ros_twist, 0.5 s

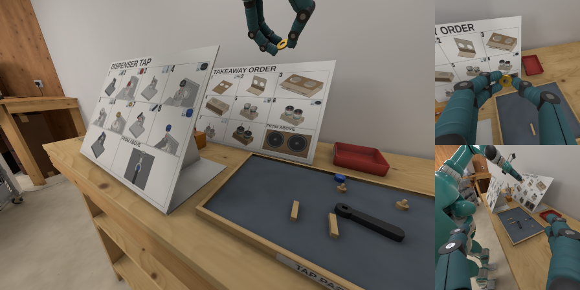R 335 -249 1169, 11 95 -29, 99 -13 -3, 126, tips 0 -75 146, 12 74 147, -12 74 147. L 493 237 1139, 75 0 -66, -1 -100 -1, 15, tips 0 16 145, 12 -17 146, -12 -16 147. Base. Head 48 22. Camera 170 69 1060, 62 69 -37, 74 -67 0

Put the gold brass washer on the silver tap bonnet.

right_twist: {linear: {x: 0.000, y: 0.000, z: 0.000}, angular: {x: 0.00, y: 0.00, z: 0.00}}
right_gripper: {position: 0.126}
right_thumb: {thumb_x: 0.000, thumb_y: 0.000, thumb_z: 0.000}
right_index: {index_x: 0.000, index_y: 0.000, index_z: 0.000}
right_middle: {middle_x: 0.000, middle_y: 0.000, middle_z: 0.000}
left_twist: {linear: {x: -0.041, y: 0.279, z: 0.003}, angular: {x: -0.03, y: 0.09, z: 0.62}}
left_gripper: {position: 0.001}
left_thumb: {thumb_x: 0.000, thumb_y: 0.000, thumb_z: 0.000}
left_index: {index_x: 0.000, index_y: 0.000, index_z: 0.000}
left_middle: {middle_x: 0.000, middle_y: 0.000, middle_z: 0.000}
cmd_vel: {linear: {x: 0.000, y: 0.000}, angular: {z: 0.000}}
head: {pan: 0.00, tilt: 0.00}
